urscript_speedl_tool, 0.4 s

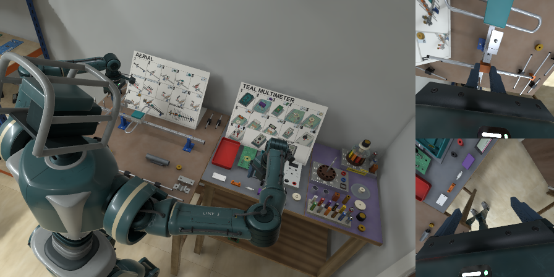R 298 874 640, 0 100 0, 59 0 -81, 110. L -334 905 1101, 0 100 0, -33 0 -94, 23. Base. Camera 1056, 8 71 70, 99 -11 0

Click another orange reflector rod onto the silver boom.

speedl(in_tool([0.000, 0.000, 0.000, 0.00, 0.00, 0.00]), a=5) # right
rq_move(0) # right
speedl(in_tool([0.006, -0.002, 0.024, 0.00, 0.00, 0.00]), a=5) # left
rq_move(228) # left
set_base([0.000, 0.000, 0.000])
